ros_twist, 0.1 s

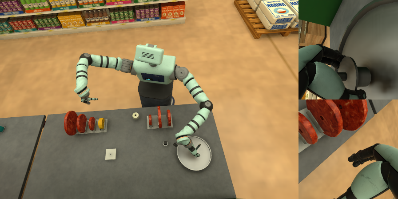R 456 -396 1065, -36 31 -88, 20 -90 -39, 81, tips 13 -10 103, 18 89 104, 3 89 105. L 618 397 843, -28 30 -91, -71 -70 -2, 42, tips 14 -16 104, 19 -78 106, 5 -64 105. Base. Camera 935 206 2051, -49 -16 -86, -21 98 -6

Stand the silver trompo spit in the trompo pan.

right_twist: {linear: {x: 0.000, y: 0.000, z: 0.000}, angular: {x: 0.00, y: 0.00, z: 0.00}}
right_gripper: {position: 0.081}
right_thumb: {thumb_x: 0.000, thumb_y: 0.000, thumb_z: 0.000}
right_index: {index_x: 0.000, index_y: 0.000, index_z: 0.000}
right_middle: {middle_x: 0.000, middle_y: 0.000, middle_z: 0.000}
left_twist: {linear: {x: 0.005, y: 0.004, z: 0.000}, angular: {x: -0.05, y: -0.02, z: -1.29}}
left_gripper: {position: 0.028}
left_thumb: {thumb_x: 0.000, thumb_y: 0.000, thumb_z: 0.000}
left_index: {index_x: 0.000, index_y: 0.000, index_z: 0.000}
left_middle: {middle_x: 0.000, middle_y: 0.000, middle_z: 0.000}
cmd_vel: {linear: {x: 0.000, y: 0.000}, angular: {z: 0.00}}
